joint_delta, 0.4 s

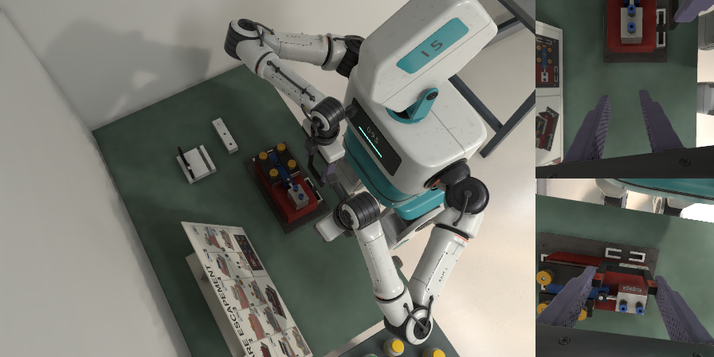R joints 111 24 -83 129 114 -90 -74, 255 -57 1014, 0 0 -100, -1 100 0, 77. L joints 70 33 -40 128 -82 115 -172, 334 106 1034, 4 -27 -96, -99 -15 0, 40. Torso joints 338. Base. Camera 632 372 2118, -19 -38 -91, -88 48 -1

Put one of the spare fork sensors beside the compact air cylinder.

R449498466524427519517490 L497501499502498498499500 T502 B500500500
